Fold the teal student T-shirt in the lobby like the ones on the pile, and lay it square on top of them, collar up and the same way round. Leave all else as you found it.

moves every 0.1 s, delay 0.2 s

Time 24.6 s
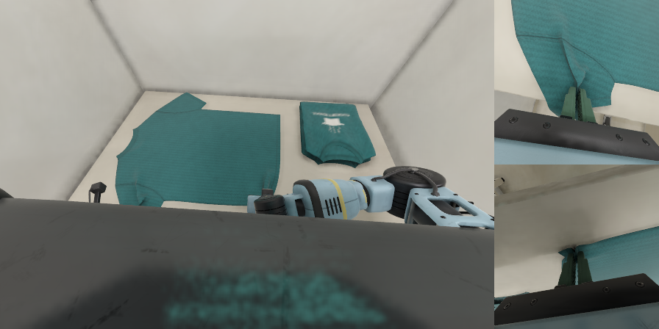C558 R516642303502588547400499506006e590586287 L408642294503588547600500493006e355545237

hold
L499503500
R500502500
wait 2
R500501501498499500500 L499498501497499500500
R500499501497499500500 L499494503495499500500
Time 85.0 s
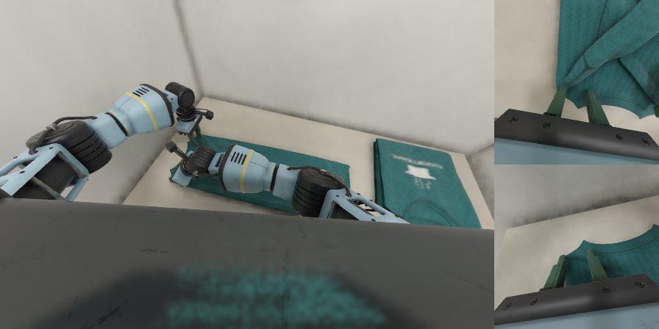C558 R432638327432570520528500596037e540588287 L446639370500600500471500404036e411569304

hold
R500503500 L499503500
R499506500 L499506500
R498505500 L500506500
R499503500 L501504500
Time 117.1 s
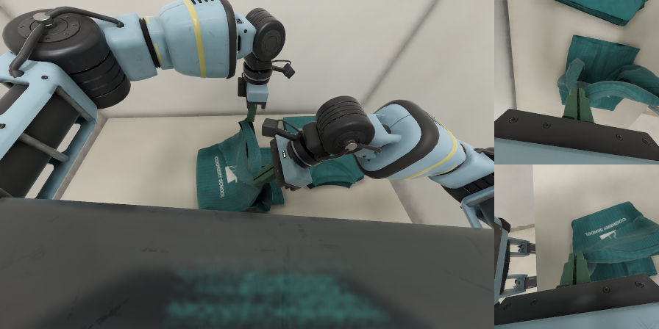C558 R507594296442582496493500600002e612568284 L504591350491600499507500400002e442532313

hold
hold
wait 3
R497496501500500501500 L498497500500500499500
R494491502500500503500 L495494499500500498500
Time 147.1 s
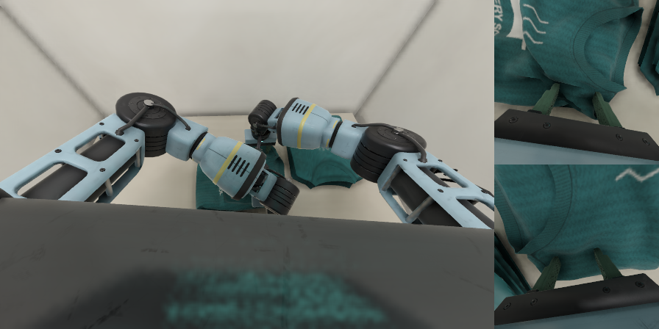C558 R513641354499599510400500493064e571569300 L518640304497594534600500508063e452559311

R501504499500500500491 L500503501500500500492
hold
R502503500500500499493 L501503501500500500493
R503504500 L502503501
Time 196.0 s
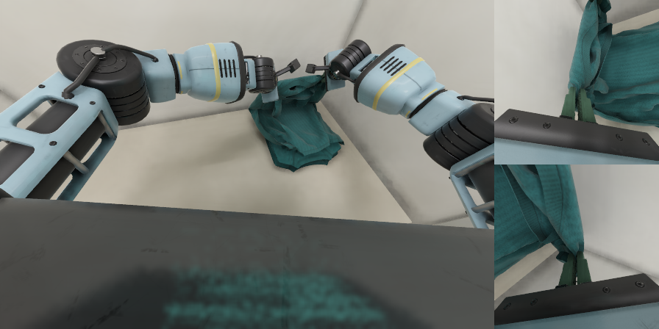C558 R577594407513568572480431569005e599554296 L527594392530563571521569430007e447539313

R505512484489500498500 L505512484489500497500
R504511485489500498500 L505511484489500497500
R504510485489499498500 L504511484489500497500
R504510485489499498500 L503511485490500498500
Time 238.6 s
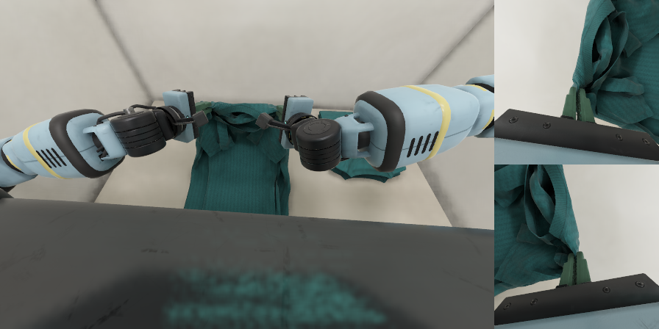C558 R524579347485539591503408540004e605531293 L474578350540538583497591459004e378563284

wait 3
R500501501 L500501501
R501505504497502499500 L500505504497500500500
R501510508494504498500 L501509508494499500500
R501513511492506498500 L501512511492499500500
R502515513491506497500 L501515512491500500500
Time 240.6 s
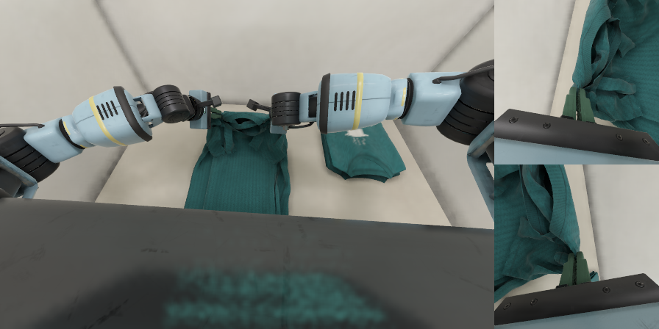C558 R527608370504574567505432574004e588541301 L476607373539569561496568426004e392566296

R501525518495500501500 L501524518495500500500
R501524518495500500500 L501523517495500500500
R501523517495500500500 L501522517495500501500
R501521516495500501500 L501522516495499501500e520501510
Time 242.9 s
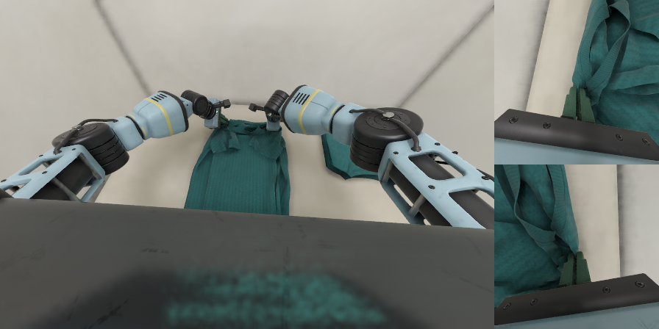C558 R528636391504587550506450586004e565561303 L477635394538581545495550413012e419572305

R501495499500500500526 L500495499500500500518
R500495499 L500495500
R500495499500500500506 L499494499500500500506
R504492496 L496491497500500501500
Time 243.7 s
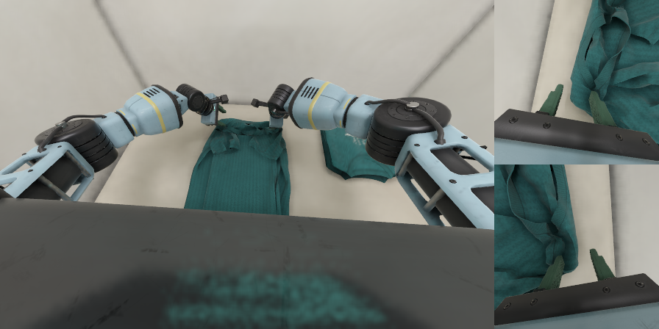C558 R531628388504586550506449586050e574555303 L474628392536582545495550413050e412568305

R516478489 L484478492500499502500
R516478489 L483478492500499502500
R516478489 L483478492500499502500e480485495
R515479489 L484479492500499502500
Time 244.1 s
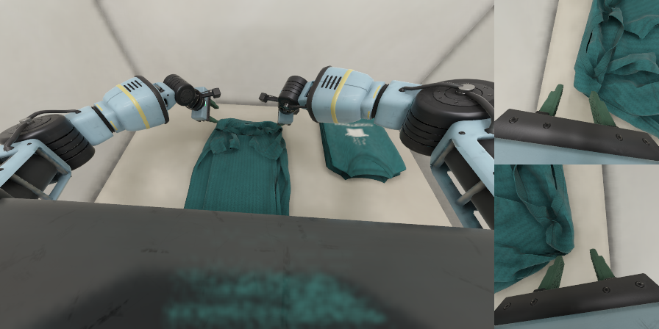C558 R538619384504586551506449586050e586546302 L467618388532583546495550414050e402563302

R514481490 L485481492
R511484493 L487484493500499501500
R509488494 L490487495500499501500
R505493497 L495493497
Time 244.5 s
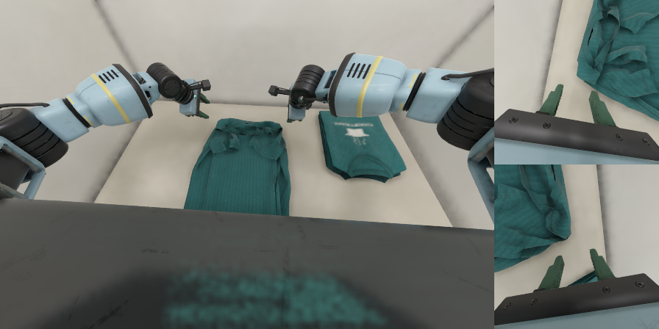C558 R544610379503586550506449586050e594540299 L460610385530583547495550414050e395558300

R502498499
R500500500
hold
B501500501
B505498511
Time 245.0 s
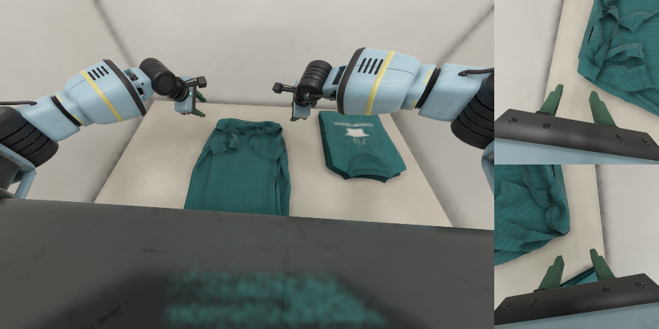C558 R546608378504586550506450586050e596539298 L459608384529583547495550414050e394557299

B514495528
B523493545
B528491555
B529491557
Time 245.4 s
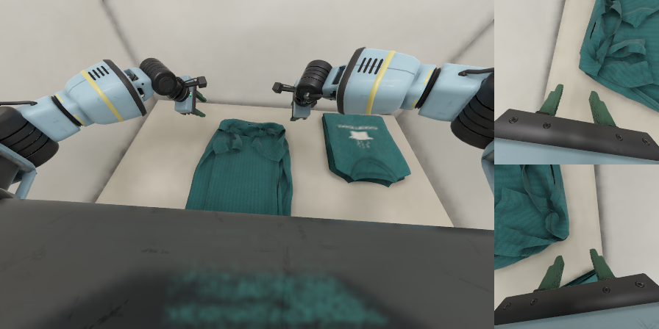C558 R546608379503586551506449586050e595539303 L459607384529583547495550414050e393557299

B526492550
B519494537
L499499499 B509497519
hold
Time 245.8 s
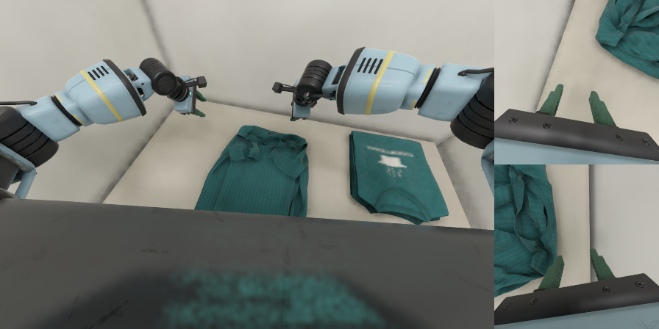C558 R546608378504587550506450586050e595539300 L459608384529583547495550414050e393557298

hold
hold
hold
hold
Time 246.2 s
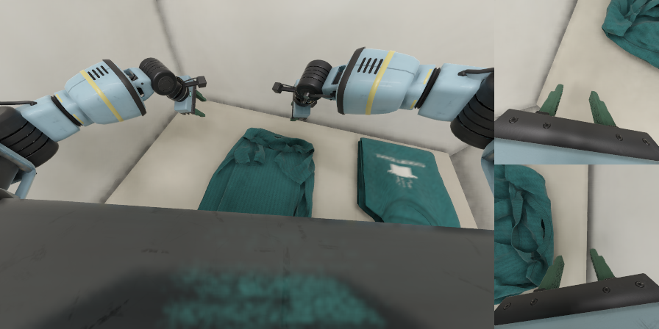C558 R546608378504586550506450586050e596539299 L459608384529583547495550414050e394557299

hold
hold
hold
hold
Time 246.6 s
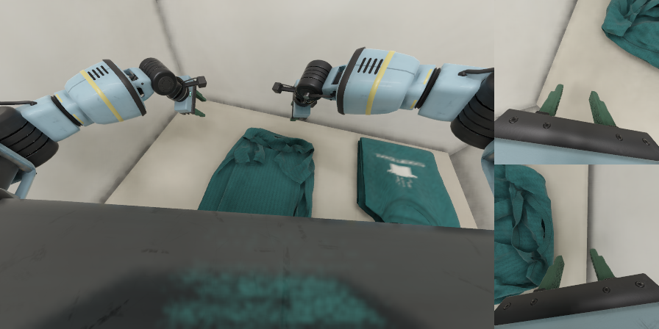C558 R546608378504586550506450586050e596539298 L459608384529583547495550414050e394557299

R495502494498501501500
R489505487496501503505
R485508482494501504500
R484510480493502504500
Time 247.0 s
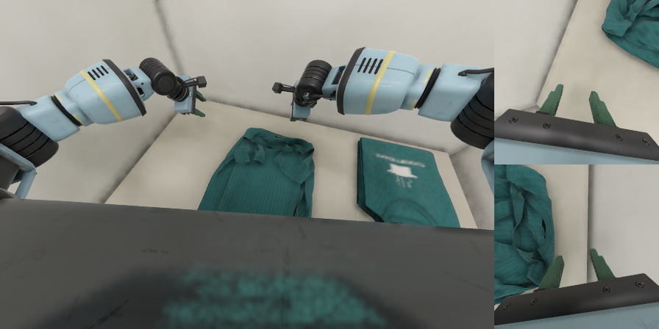C558 R544609376503587549507451587050e596539298 L459608384529583547495550414050e393557299

R483513479493503505500
R482516479492503505500
R484518480491502505500
R486520482491502506500
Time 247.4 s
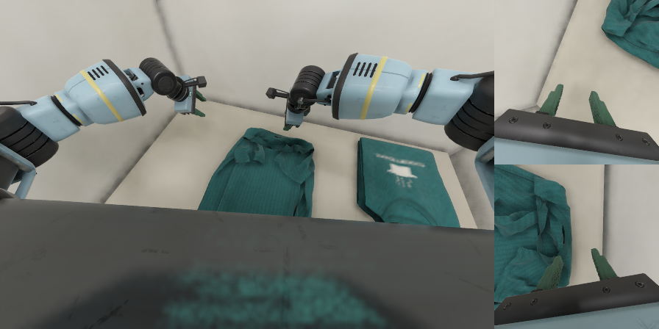C558 R537614367498592539513461591055e595542299 L459608384529583547495550414050e394557299

R489522486492503505500
R492523489493503504500
R493524492495502502500
R495525494496501501500
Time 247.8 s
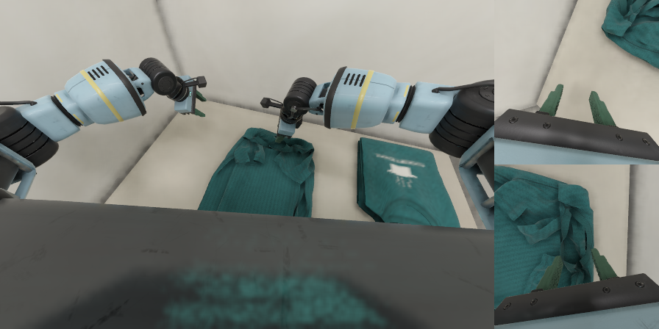C558 R531623360492596527520474595055e593548300 L459608384529583547495550414050e393557299

R496525495497501501500
R498524497498501501500
R498522498498501500500
R499518499499501500500
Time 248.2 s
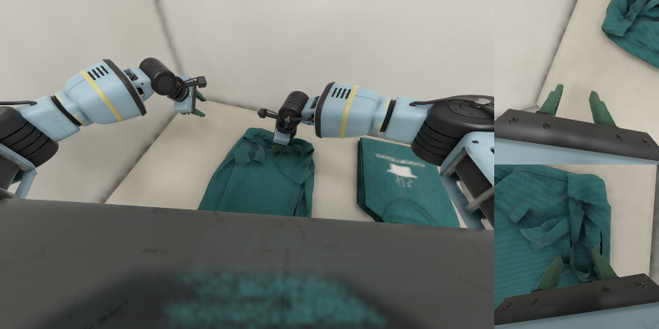C558 R529634358491597522522481596055e590555300 L459608384529583547495550414050e394557299

R499510500
R500503499
hold
R500500500500500500487
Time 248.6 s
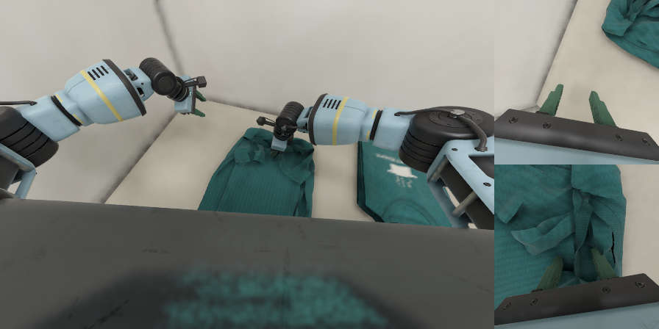C558 R529640357491597521523482596055e588558300 L459608384529583547495550414050e394557299

R500500500
hold
hold
R500500500500500500487
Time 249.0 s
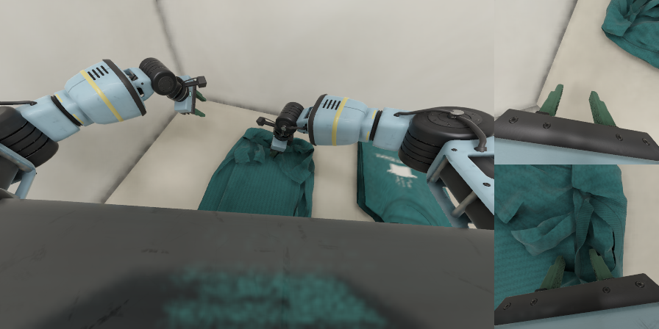C558 R529640357491597521523482596042e588558300 L459608384529583547495550414050e394557299

hold
hold
hold
R500500500499500500487
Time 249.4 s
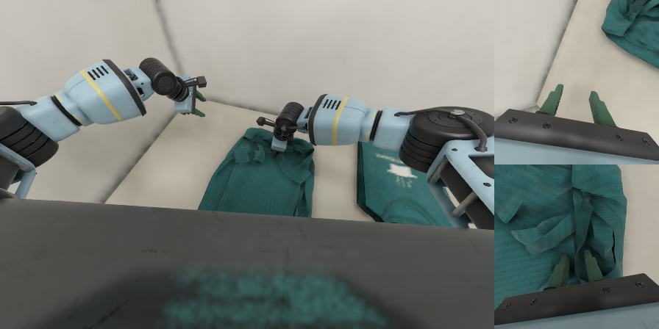C558 R529640357491597521523482596029e588558300 L459608384529583547495550414050e394557299

hold
hold
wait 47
R500500500501500500492
R500500500501500500492
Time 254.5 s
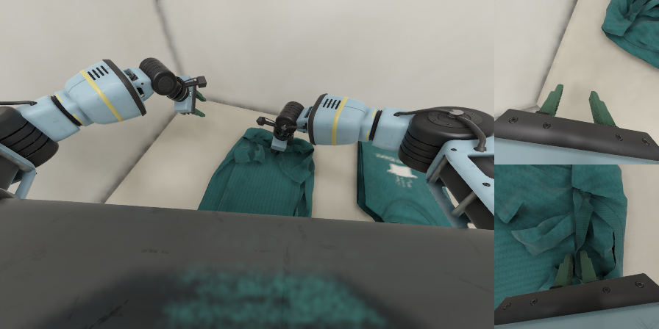C558 R529640357491598520523483596016e588558300 L459608384529583547495550414050e394557299

hold
R500500500499500500495
hold
R500500500500500500500
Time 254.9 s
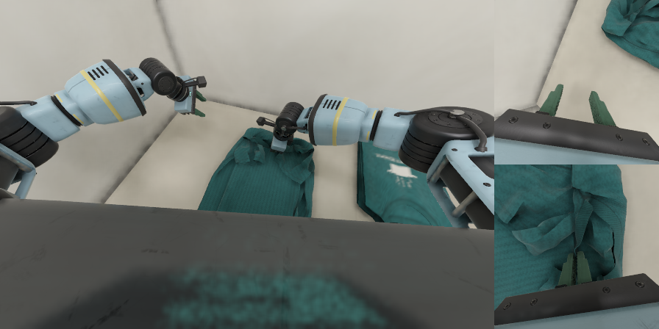C558 R529640357491597521523482596003e588558300 L459608384529583547495550414050e394557299

hold
hold
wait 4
R500494501501500500500
R501488503503500500500e504489501
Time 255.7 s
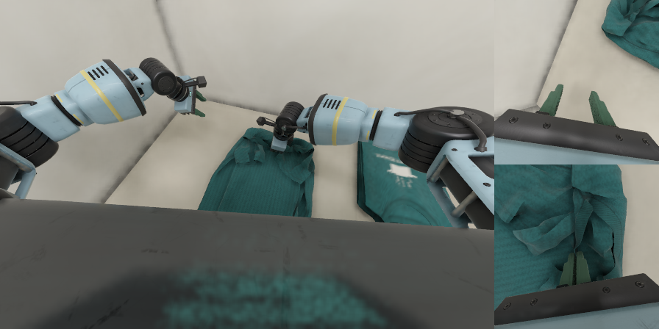C558 R529640357491597520523482596003e588558300 L459608384529583547495550414050e394557299

R502484504503500500500
R502483505503500500500
R502482507504500501500
R503482508505499500500
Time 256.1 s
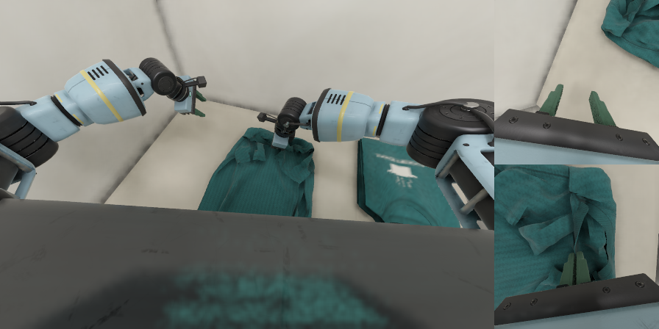C558 R529633359491596525523478595003e590553300 L459608384529583547495550414050e394557299

R503483510505499500500
R504484512505500500500
R505486515506500500500
R506488518507500500500
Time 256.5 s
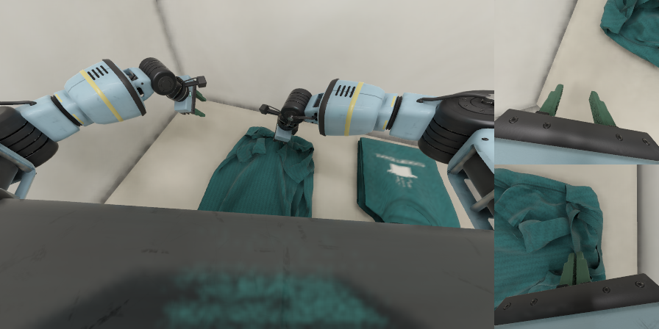C558 R531626363490594532523471593003e593549299 L459608384529583547495550414050e394557299

R507488522508499500500
R509488526509499499500
R509490527509500499500
R509492527509500499500
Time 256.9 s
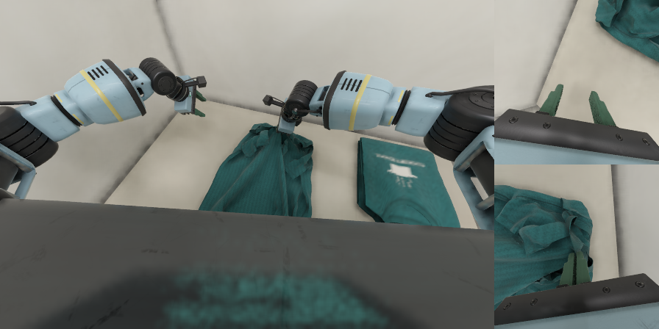C558 R534621373490590542522460589003e593548299 L459608384529583547495550414050e393557299

R508497526509499500500
R508502525509498500500
R507508525508498501500
R507511524508498501500
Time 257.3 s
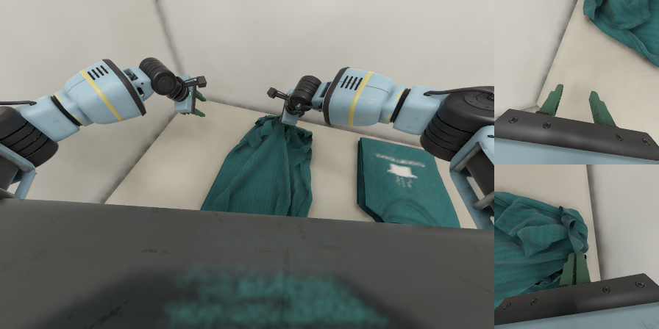C558 R538619384490584554520449584003e592549300 L459608384529583547495550414050e394557299

R507513522509498501500
R506514520509498501500
R506515519508499500500
R506514517507499500500
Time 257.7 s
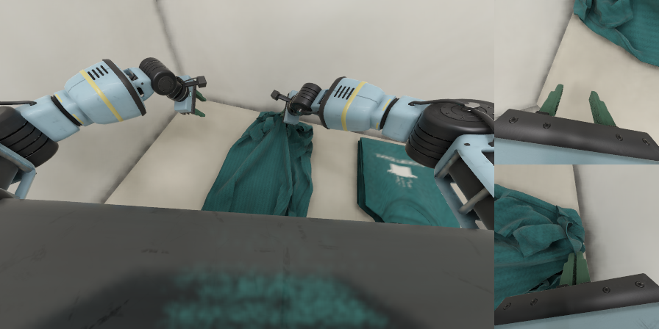C558 R541625394487577563518439577003e589556300 L459608384529583547495550414050e393557299

R504514514505499500500
R504514513504499500500
R503514512504500500500
R503513510503500500500
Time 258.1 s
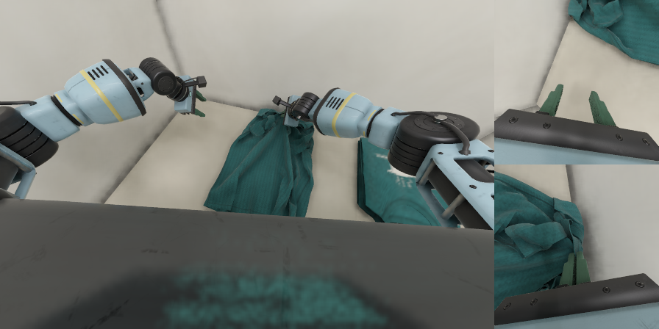C558 R543631401486571569517433573003e583562300 L459608384529583547495550414050e393557299

R502512508503499500500
R503510507
R502506504501500500500
hold
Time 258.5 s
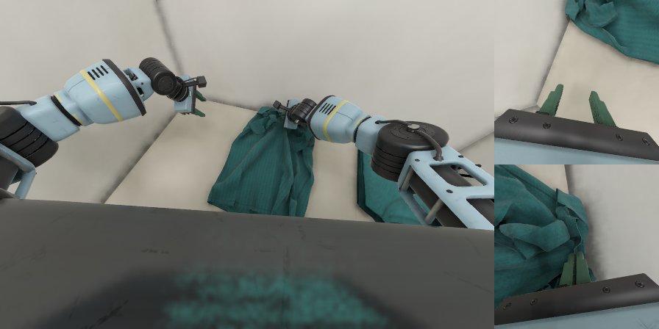C558 R544636405485569571517431570003e577567300 L459608384529583547495550414050e393557299

hold
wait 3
R500501500
hold
hold
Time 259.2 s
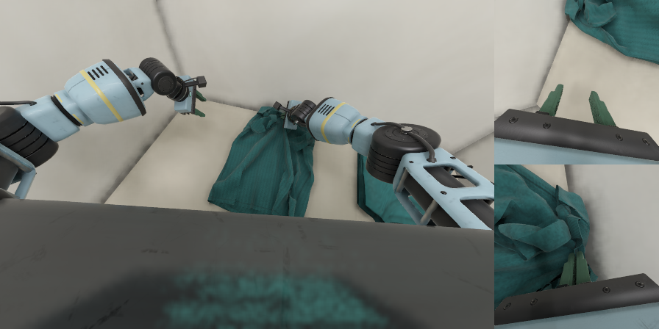C558 R544637405485568571517431570003e577568300 L459608384529583547495550414050e394557299

hold
R500500500500500500514
R500500500500500500513
R500500501
hold
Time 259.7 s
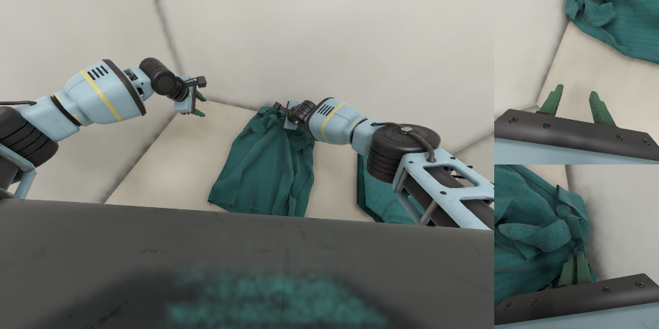C558 R544637405485568571517431570016e577568300 L459608384529583547495550414050e394557299

R499499499500500500515
R500496498
R500490497499501500512 L500500497
R499483494498501499500 L499500492499500501500
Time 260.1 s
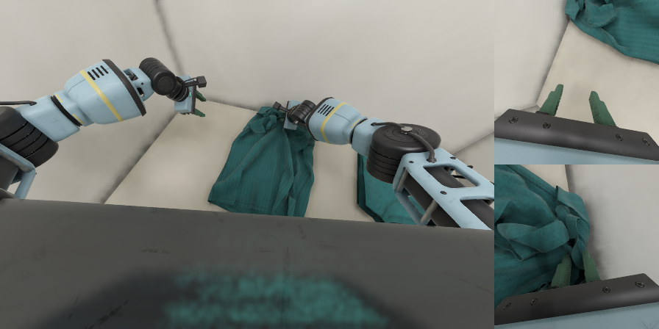C558 R544636404485568572517431570031e578567300 L459608384529583547495550414050e394557299

R499476490496501499506e517477502 L499501487498499502500
R498473486494501500500e518474502 L499501484498499502500
R498474482493502499504 L498501481498500503500
R497477478493502499500 L497502479498500503500
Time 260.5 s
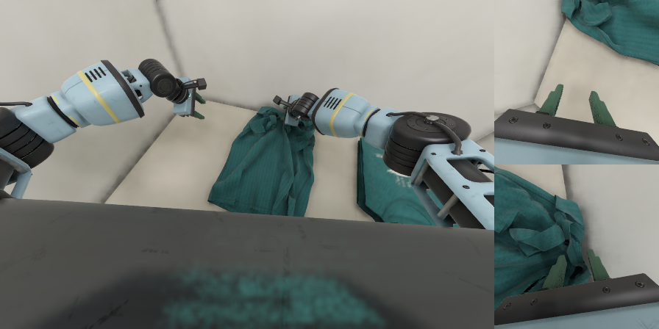C558 R543627401487572568518434573040e585558301 L458608379527585545495548413050e391557297

R496478474492501498500 L498501479498499503500
R496481470491500498500 L498502478497499504500
R496483466491499498500 L499501476497499504500
R496484461491499497500 L498501476497499504500
